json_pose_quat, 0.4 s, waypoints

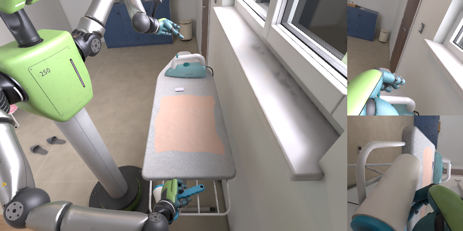R 648 -130 879, 50 52 -69, -72 69 0, 30, tips 15 24 124, 24 68 126, 5 68 125, -10 42 56, -22 41 51. L 415 461 1223, 69 45 -57, 52 -85 -3, 96, tips 15 12 123, 21 -106 124, 4 -106 125, -13 -107 122, -28 -104 102. Camera 770 -387 1547, -33 64 -69, 92 38 -8
{"right": {"position": [0.648, -0.130, 0.879], "rotation": [0.362, -0.361, 0.846, 0.155], "gripper": 0.030, "thumb": [0.015, 0.024, 0.124], "index": [0.024, 0.068, 0.126], "middle": [0.005, 0.068, 0.125], "ring": [-0.010, 0.042, 0.056], "little": [-0.022, 0.041, 0.051]}, "left": {"position": [0.415, 0.461, 1.223], "rotation": [0.139, -0.855, -0.235, -0.441], "gripper": 0.096, "thumb": [0.015, 0.012, 0.123], "index": [0.021, -0.106, 0.124], "middle": [0.004, -0.106, 0.125], "ring": [-0.013, -0.107, 0.122], "little": [-0.028, -0.104, 0.102]}}

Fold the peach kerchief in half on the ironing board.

{"right": {"gripper": 0.042, "thumb": [0.015, 0.018, 0.124], "index": [0.024, 0.075, 0.125], "middle": [0.006, 0.075, 0.125], "ring": [-0.010, 0.040, 0.065], "little": [-0.021, 0.039, 0.058]}, "left": {"position": [0.415, 0.461, 1.224]}}
